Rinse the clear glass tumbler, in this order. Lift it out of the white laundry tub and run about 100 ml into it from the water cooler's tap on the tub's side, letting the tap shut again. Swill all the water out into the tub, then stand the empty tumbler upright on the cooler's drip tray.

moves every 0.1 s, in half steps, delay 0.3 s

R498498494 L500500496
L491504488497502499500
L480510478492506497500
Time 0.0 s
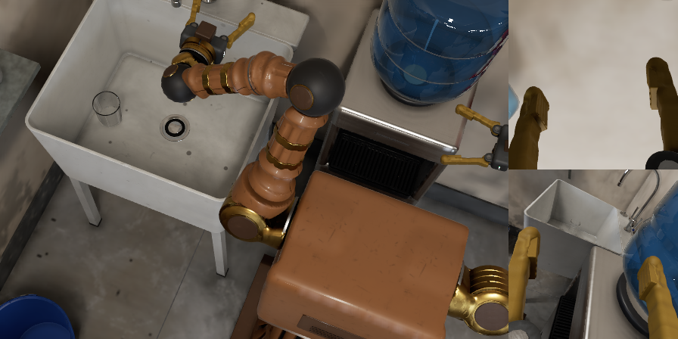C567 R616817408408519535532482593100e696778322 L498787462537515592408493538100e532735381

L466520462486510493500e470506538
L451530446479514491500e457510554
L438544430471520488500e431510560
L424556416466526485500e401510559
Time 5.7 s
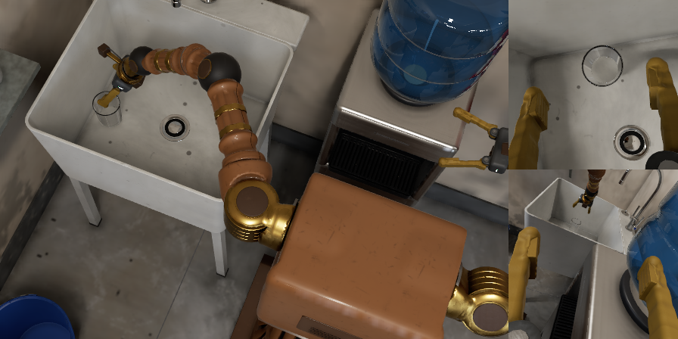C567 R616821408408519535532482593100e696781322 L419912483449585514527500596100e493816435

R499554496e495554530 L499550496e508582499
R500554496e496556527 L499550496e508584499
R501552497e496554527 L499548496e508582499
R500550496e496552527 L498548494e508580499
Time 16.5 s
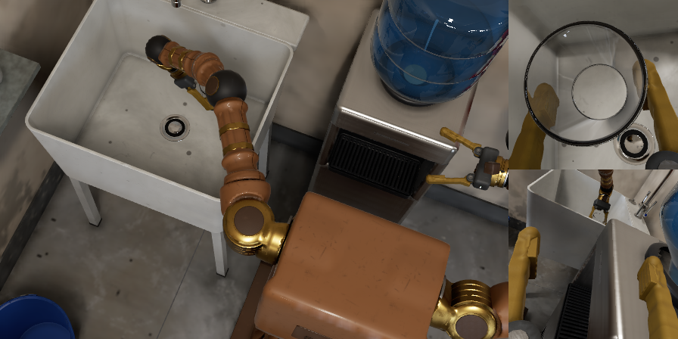C567 R616844408408519535532482593100e696805322 L491915482564576487481500402081e497835436

L550420485500478500500
L559398476500476500500e564400488
L562384467500474500500
L564374455500478500500
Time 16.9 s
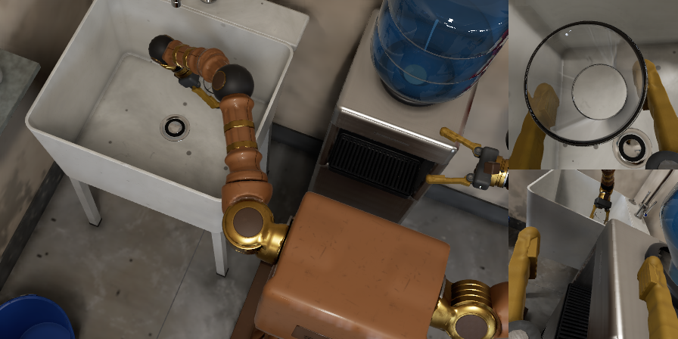C567 R616844408408519535532482593100e696805322 L495910482565576492488500401081e501829437

L562372445497484499500
L558374434
L553378423497500499500
L549388407499510498500
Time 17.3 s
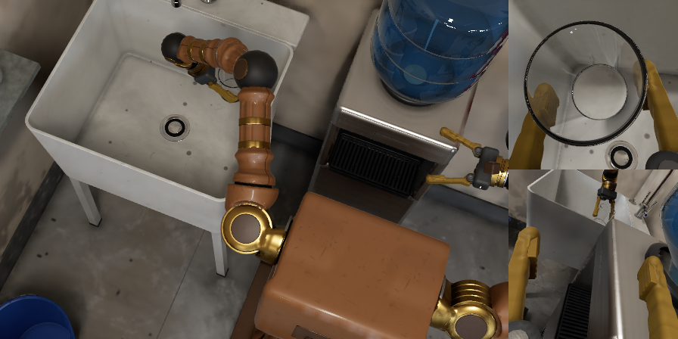C567 R616844408408519535532482593100e696805322 L505892477565576502502501400081e512809433

L548400393500520500500
L546420378499532498500
L546440368497542499500
L546464361497548499500
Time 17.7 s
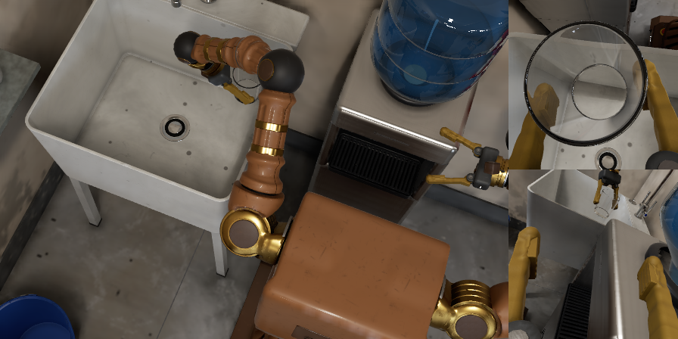C567 R616844408408519535532482593100e696805322 L514873465565576502502500400081e524791422

L548488360498552501500
L551514363498552501500
L557536368499550498500e538490470
L566556379499542498500e515486477
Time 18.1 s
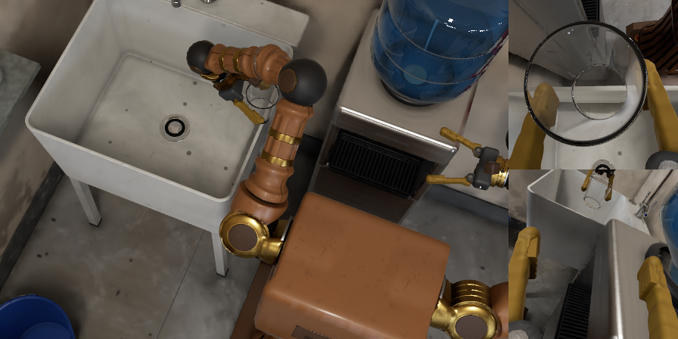C567 R616844408408519535532482593100e696805322 L522865445564576488481500402081e533781411

L573570391499534498500e497486486
L579582406500522500500e501500502
L584590419502512499500e497514520
L586598436502502499500e495532541
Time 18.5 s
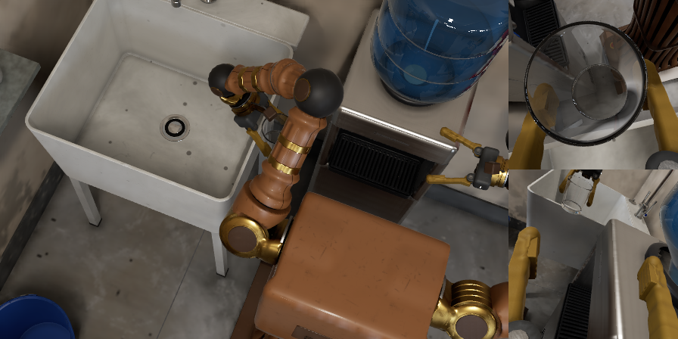C567 R616844408408519535532482593100e696805322 L532871425559575472457500410081e540777403

L584606447499494498500
L579614456499486496500
L575620462499478496500
L567624469499466498500
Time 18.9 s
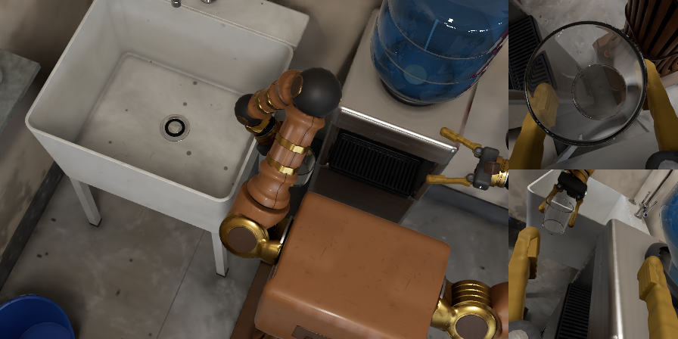C567 R616844408408519535532482593100e696805322 L544884414557575468450501413081e539776403

L559622476498458501500
L552612484499452503500e529620562
L543598489501448502500
L535582495501448502500
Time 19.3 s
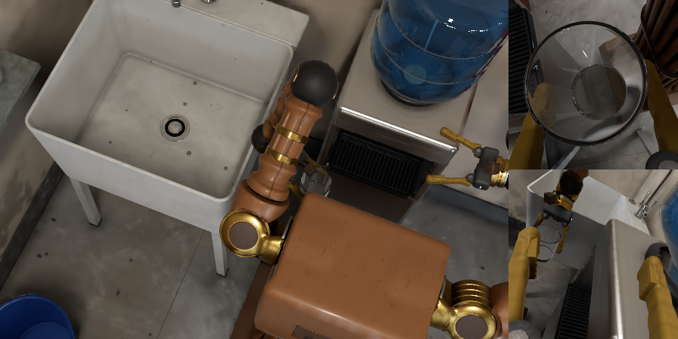C567 R616844408408519535532482593100e696805322 L558905408562574475462501407081e540788415

L530566499501446502500
L527552504500446500500
L528542506500446500500
L528530510500448500500
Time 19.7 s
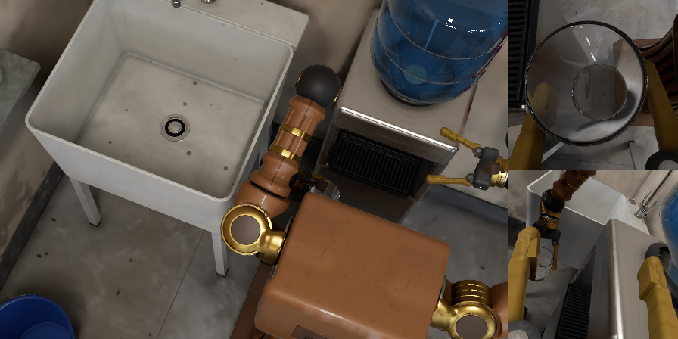C567 R616844408408519535532482593100e696805322 L565919407566575490485500401081e544805423

L527520513500448500500
L528508517500448500500
L529498519499446498500
L528488521499446498500
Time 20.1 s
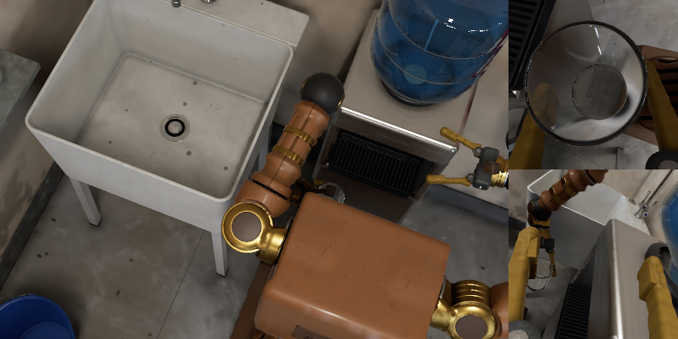C567 R616844408408519535532482593100e696805322 L570927409565575512518500402081e548816425

L527480524499448498500
L529470529500448500500e500466489
L529462534500448500500e485462495
L529456534500450500500e483454494
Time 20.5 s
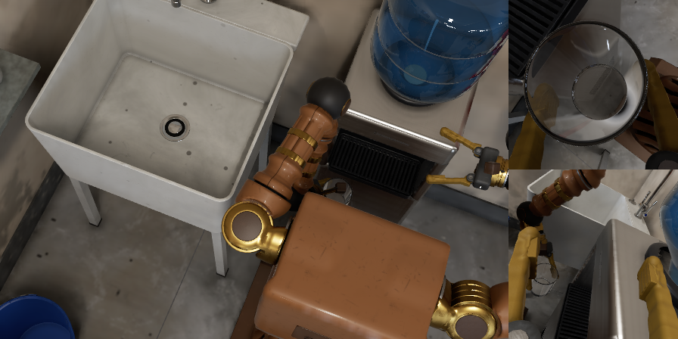C567 R616844408408519535532482593100e696805322 L574928412560575528543500410081e552818424

L525454531500454500500e486452491
L522458523500464500500
L517466515500472500500
L510478509
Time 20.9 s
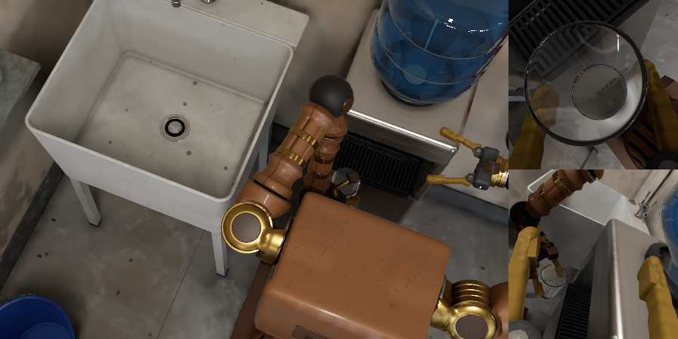C567 R616844408408519535532482593100e696805322 L579922419547575546570500428081e552813422

L503488503499492498500
hold
hold
hold
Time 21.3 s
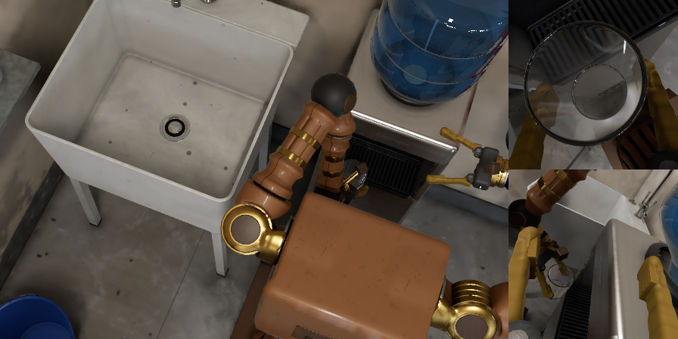C567 R616844408408519535532482593100e696805322 L582917422540576552580500439081e552806419

hold
hold
L500500494
hold
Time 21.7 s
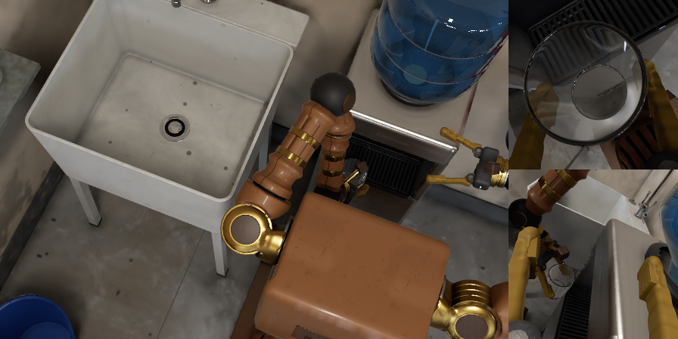C567 R616844408408519535532482593100e696805322 L582917422540575552580499440081e552806419

hold
L499498496
hold
hold
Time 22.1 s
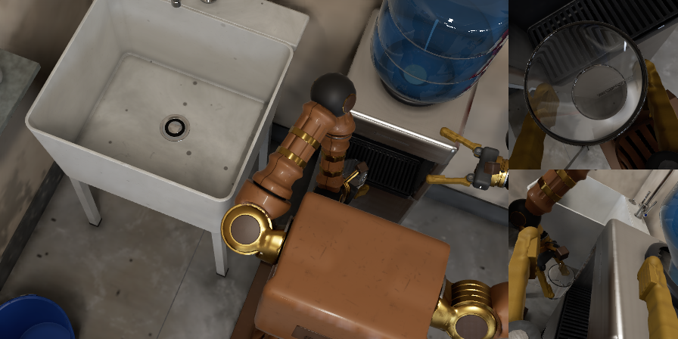C567 R616844408408519535532482593100e696805322 L582917422540575552580499440081e552806419

L506500515501498502500
L515502533
L527502556
L530502570
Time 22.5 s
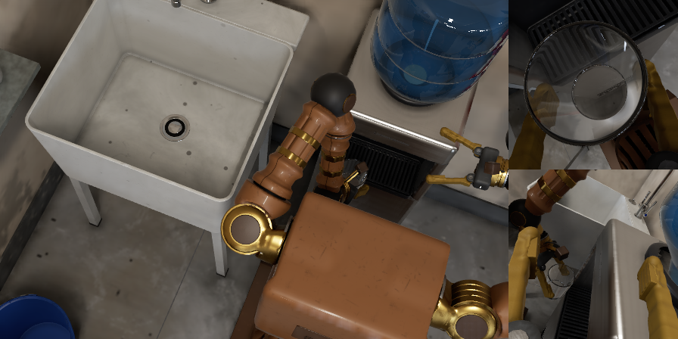C567 R616844408408519535532482593100e696805322 L582917422540576552580499440081e552806419

L533500577
L534498579
L529496572
L524496561
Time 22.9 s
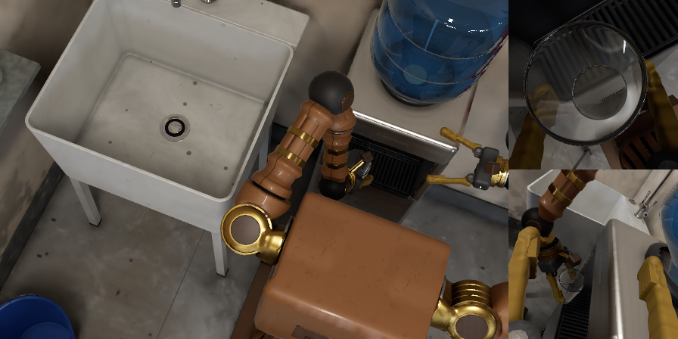C567 R616844408408519535532482593100e696805322 L586918431539576552580500441081e551805419

L518496546
L514496535
L508496520
hold
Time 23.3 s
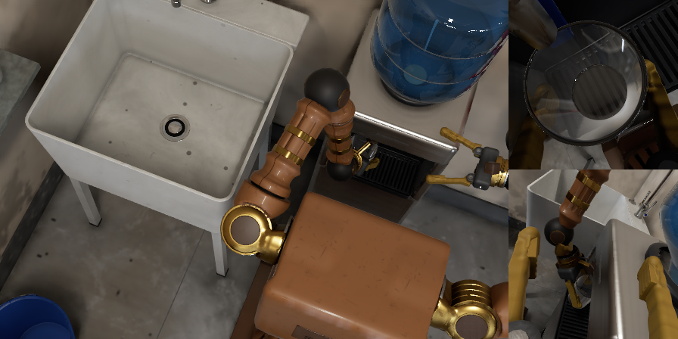C567 R616844408408519535532482593100e696805322 L591918443539576552580500441081e548803420

hold
hold
hold
hold
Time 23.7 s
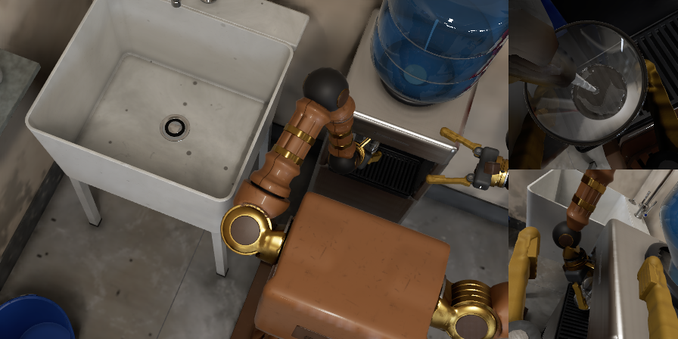C567 R616844408408519535532482593100e696805322 L592918447539576552580500440081e548803420

hold
hold
hold
hold
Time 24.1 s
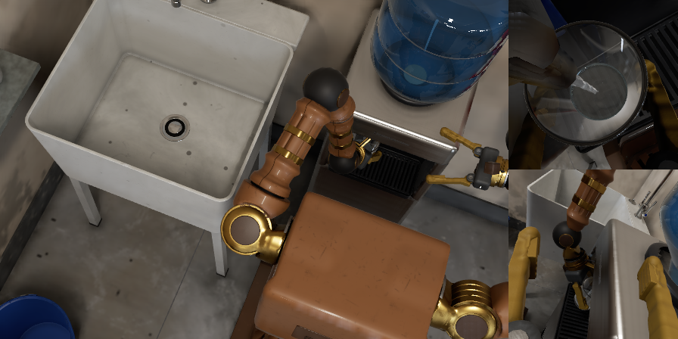C567 R616844408408519535532482593100e696805322 L592918447539576553580500440081e548803420

hold
hold
hold
hold
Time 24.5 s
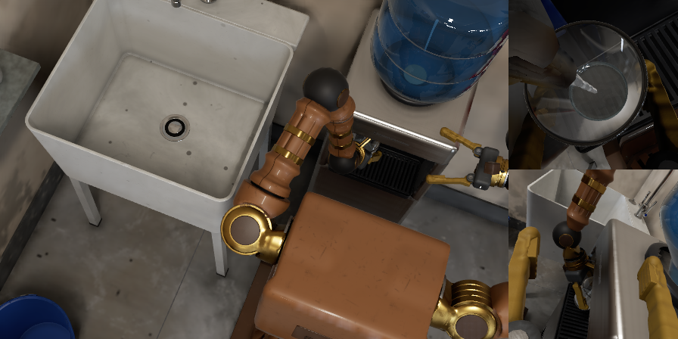C567 R616844408408519535532482593100e696805322 L592918447539576553580500440081e548803420

hold
hold
hold
hold
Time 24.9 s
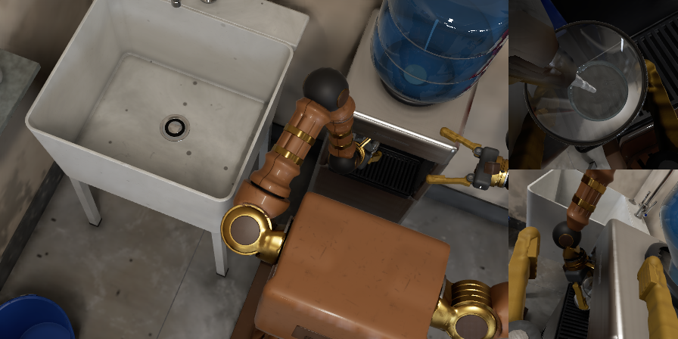C567 R616844408408519535532482593100e696805322 L592918447539576553580500440081e548803420

hold
hold
hold
hold
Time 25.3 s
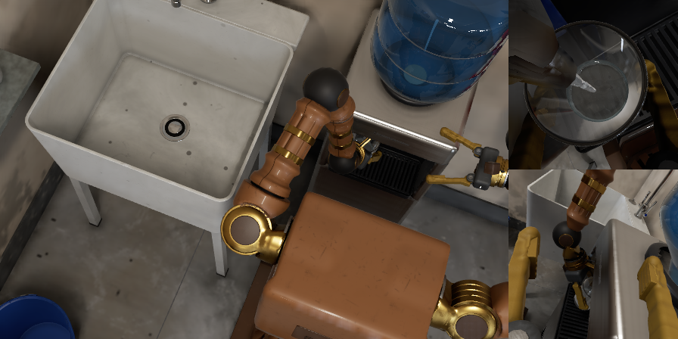C567 R616844408408519535532482593100e696805322 L592918447539576553580500440081e548803420

hold
hold
hold
hold
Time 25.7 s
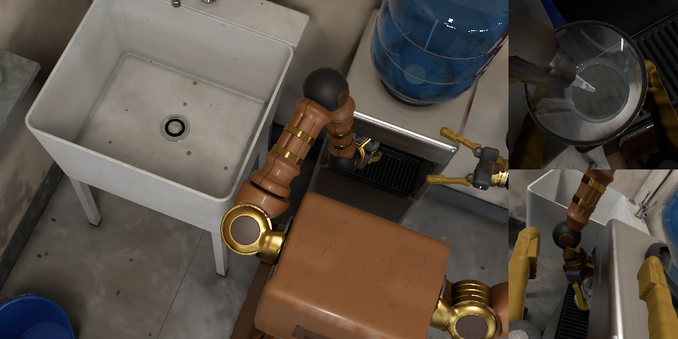C567 R616844408408519535532482593100e696805322 L592918447539576553580500440081e548803420

hold
hold
hold
hold
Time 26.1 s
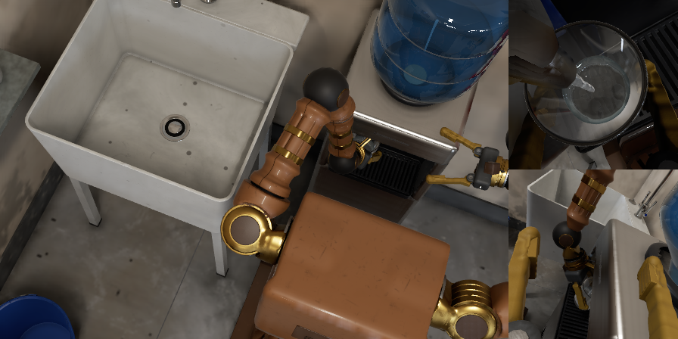C567 R616844408408519535532482593100e696805322 L592918447539576553580500440081e548803420

hold
hold
L496496491
L493496483
